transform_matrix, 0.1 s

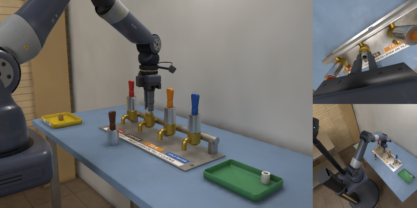R 585 120 109, -1 -1 -100, -25 -97 1, 20. Base. Camera -41 -728 360, 60 77 -22, 79 -61 0
matrix: 0.968 -0.251 -0.007 0.585 -0.251 -0.968 -0.006 0.120 -0.006 0.008 -1.000 0.109; gripper: 0.020
base: 0.000 0.000 0.000

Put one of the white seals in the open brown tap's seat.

matrix: 0.968 -0.251 -0.007 0.584 -0.251 -0.968 -0.007 0.120 -0.005 0.008 -1.000 0.104; gripper: 0.015
